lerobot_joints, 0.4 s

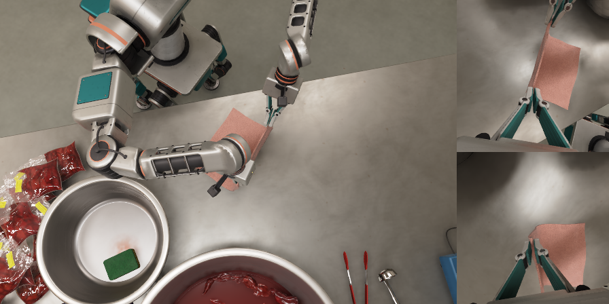R joints 131 55 -86 89 -129 127 72, 666 -401 104, 12 1 -99, -98 -14 -12, 7. L joints 131 -6 -89 63 -96 87 -36, 641 -185 106, 8 -40 -91, -98 -18 -1, 2. Torso joints 128. Camera 748 -588 1219, -14 21 -97, 83 55 0
{"right_j1.pos": 130.9, "right_j2.pos": 54.7, "right_j3.pos": -86.3, "right_j4.pos": 89.2, "right_j5.pos": -128.8, "right_j6.pos": 126.8, "right_j7.pos": 72.2, "right_grip.pos": 5, "left_j1.pos": 131.2, "left_j2.pos": -5.7, "left_j3.pos": -88.9, "left_j4.pos": 62.7, "left_j5.pos": -95.7, "left_j6.pos": 87.0, "left_j7.pos": -36.0, "left_grip.pos": 2, "t1.pos": 128.2}

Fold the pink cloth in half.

{"right_j1.pos": 125.3, "right_j2.pos": 44.4, "right_j3.pos": -87.8, "right_j4.pos": 71.7, "right_j5.pos": -129.4, "right_j6.pos": 121.8, "right_j7.pos": 69.1, "right_grip.pos": 5, "left_j1.pos": 125.0, "left_j2.pos": -11.2, "left_j3.pos": -90.7, "left_j4.pos": 43.1, "left_j5.pos": -93.9, "left_j6.pos": 87.1, "left_j7.pos": -54.8, "left_grip.pos": 0, "t1.pos": 128.1}
